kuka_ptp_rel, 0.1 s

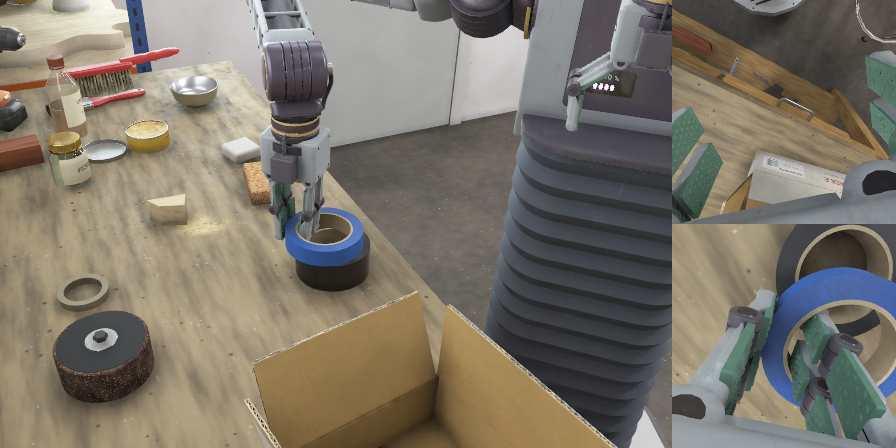R joints 40 97 -45 127 -89 83 -148, 404 -429 101, 0 -1 -100, 0 100 -1, 24. L joints 113 25 -84 116 -64 94 -86, 352 -26 300, 0 0 -100, 0 100 0, 112. Torso joints 380. Camera 1133 -98 645, -77 -29 -56, -36 93 1

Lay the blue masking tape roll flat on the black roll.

R: PTP_REL {A1 2.77, A2 0.74, A3 -4.93, A4 1.17, A5 -1.46, A6 -1.65, A7 0.10}
R: GRIP(10.3)
L: PTP_REL {A1 -0.36, A2 0.00, A3 -0.41, A4 0.26, A5 -0.50, A6 -0.40, A7 0.05}
SET_torso({t1 5.1})
